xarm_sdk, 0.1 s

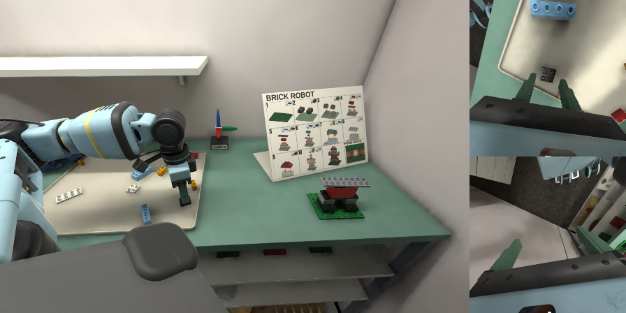R 270 -310 326, 0 0 -100, 0 100 0, 110. L 330 446 43, -1 0 -100, 34 94 -1, 46. Base. Head 48 34. Camera 194 66 423, 55 62 -56, 75 -66 0
right.set_servo_cartesian([270.3, -310.0, 326.0, -179.9, 0.0, -180.0])
right.set_gripper_position(850)
left.set_servo_cartesian([330.4, 445.9, 43.0, -179.6, -0.5, 160.1])
left.set_gripper_position(355)
base.move(0.0, 0.0, 0.0)
head.move(48.4, 34.0)

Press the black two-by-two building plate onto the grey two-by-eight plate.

right.set_servo_cartesian([270.2, -310.3, 326.0, -179.9, 0.0, -180.0])
left.set_servo_cartesian([330.6, 444.7, 26.0, -179.6, -0.6, 160.1])
base.move(0.1, -0.2, 0.0)
